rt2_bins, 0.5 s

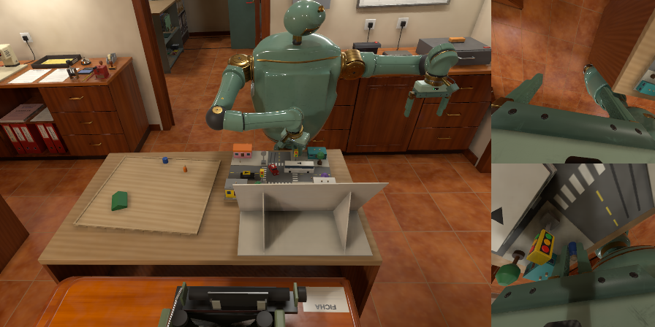R 290 3 38, -25 18 -95, -56 -83 -1, 14. L 340 458 243, 0 0 -100, 0 -100 0, 110. Base. Camera 1379 -170 812, -79 -4 -61, -2 100 -4

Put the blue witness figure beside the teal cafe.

0 128 128 129 128 128 128 189 128 128 128 128 128 128 0 128 128 128
